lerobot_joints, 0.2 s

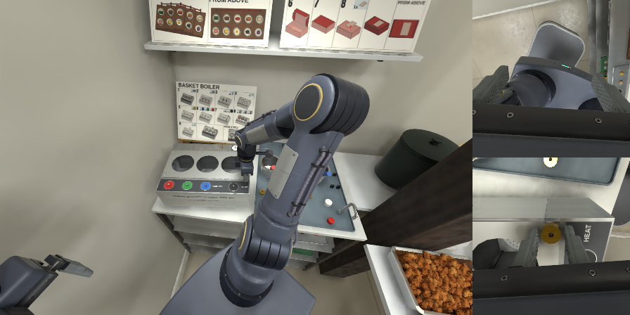R joints 57 8 24 121 -30 44 121, 295 -406 157, -1 -1 -100, -72 69 0, 33. L joints -42 -12 -4 113 -16 91 60, 251 157 381, 0 0 -100, 34 -94 0, 110. Torso joints 593. Base. Head -47 48. Camera 25 -58 765, 46 -49 -74, -73 -68 0
{"right_j1.pos": 56.9, "right_j2.pos": 7.8, "right_j3.pos": 23.9, "right_j4.pos": 121.2, "right_j5.pos": -30.2, "right_j6.pos": 44.3, "right_j7.pos": 121.0, "right_grip.pos": 30, "left_j1.pos": -41.9, "left_j2.pos": -11.5, "left_j3.pos": -3.7, "left_j4.pos": 113.3, "left_j5.pos": -16.4, "left_j6.pos": 90.8, "left_j7.pos": 59.6, "left_grip.pos": 100, "t1.pos": 592.8, "forward.pos": 0.0, "left.pos": 0.0, "turn_left.pos": 0.0, "pan.pos": -47.0, "tilt.pos": 48.1}

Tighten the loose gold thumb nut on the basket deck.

{"right_j1.pos": 58.4, "right_j2.pos": 7.5, "right_j3.pos": 25.3, "right_j4.pos": 121.7, "right_j5.pos": -30.4, "right_j6.pos": 44.0, "right_j7.pos": 98.1, "right_grip.pos": 30, "left_j1.pos": -41.9, "left_j2.pos": -11.5, "left_j3.pos": -3.7, "left_j4.pos": 113.3, "left_j5.pos": -16.4, "left_j6.pos": 90.8, "left_j7.pos": 59.7, "left_grip.pos": 100, "t1.pos": 592.8, "forward.pos": 0.1, "left.pos": 0.0, "turn_left.pos": 0.0, "pan.pos": -46.9, "tilt.pos": 48.1}
